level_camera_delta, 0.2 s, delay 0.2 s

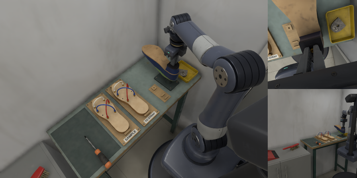R 151 695 617, 0 100 0, 72 0 69, 8. Base. Camera 884, -6 83 55, 100 7 0

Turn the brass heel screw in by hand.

R500500500500513500499
